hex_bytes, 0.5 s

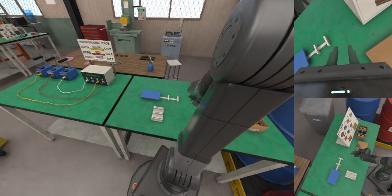R 327 476 480, 15 77 62, 73 33 -60, 26. Base. Camera 602, 0 68 73, 100 0 0

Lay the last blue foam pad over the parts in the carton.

57B28B893A9680EA97C46800800800
